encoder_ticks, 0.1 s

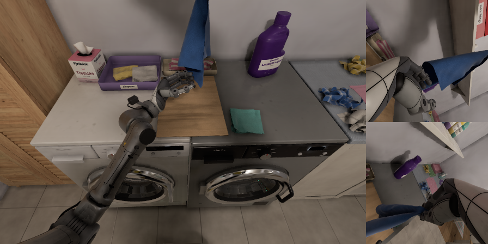R joints 137 16 -125 52 126 -109 94, 666 -58 461, -27 -14 -95, 45 -89 0, 0, tips 17 45 135, 26 55 136, 7 52 134, -11 51 131. L joints 17 12 -26 115 43 -21 81, 626 -21 191, 9 -96 28, -100 -9 -1, 34, tips 14 -25 134, 25 -75 135, 7 -76 135, -11 -75 131. Torso joints 703. Base. Head 0 49. Camera 134 2 548, 66 0 -75, 0 -100 0
3604,2229,625,2637,3476,804,3123,0,17,45,135,26,55,136,7,52,134,-11,51,131,2240,2183,1758,3353,2536,1815,2966,34,14,-25,134,25,-75,135,7,-76,135,-11,-75,131,703,0,0,2048,2048,2603

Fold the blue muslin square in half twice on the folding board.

3603,2225,628,2622,3472,795,3115,0,20,67,126,22,40,130,6,48,132,-11,51,131,2226,2114,1764,3324,2509,1852,2954,30,15,-27,134,25,-73,135,7,-75,135,-11,-74,131,703,0,0,2048,2048,2603
